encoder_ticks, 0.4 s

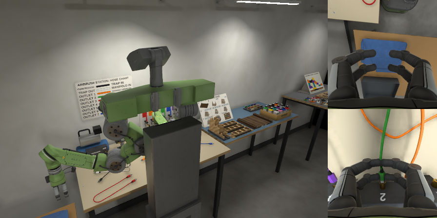R joints 8 28 16 49 143 114 44, 601 -272 44, 0 0 -100, 0 100 0, 0, tips 19 -7 129, 18 4 129, -18 11 129, -18 -13 130. L joints 72 -48 94 66 60 -148 -7, 180 500 193, 0 0 -100, -100 -7 0, 26, tips 18 21 131, 18 -21 131, -18 -21 130, -18 21 131. Torso joints 836. Base. Camera -754 381 982, 81 -43 -39, -48 -88 -3
2141,2366,2231,2602,3671,3341,2554,0,19,-7,129,18,4,129,-18,11,129,-18,-13,130,2862,1507,3120,2802,2733,364,1966,26,18,21,131,18,-21,131,-18,-21,130,-18,21,131,836,0,0,2048

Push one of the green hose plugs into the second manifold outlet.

2139,2412,2203,2564,3687,3308,2571,1,19,9,117,18,-19,110,-18,-13,112,-18,13,111,2856,1509,3120,2799,2731,365,1970,26,18,22,131,18,-21,131,-18,-21,130,-18,21,130,835,0,0,2048
